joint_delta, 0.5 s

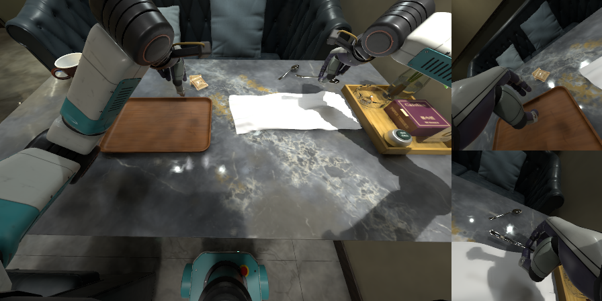R joints 83 63 -70 103 54 -68 64, 636 -307 66, 6 15 -99, 95 -32 1, 0, tips 18 38 103, 20 55 103, 7 32 73, -8 29 66, -17 31 59. L joints 59 30 -38 129 22 -115 56, 540 130 116, 14 2 -99, -98 -17 -14, 40, tips 15 -20 122, 24 -75 123, 6 -75 123, -9 -31 78, -18 -33 71. Torso joints 225. Camera 165 1 374, 53 1 -85, 2 -100 0

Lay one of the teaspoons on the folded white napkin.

R450523487499564618321500t500503498i501496498m500500501r500500498l501499502 L500500500500500500500501t500500500i500500500m500500500r500500500l501500501
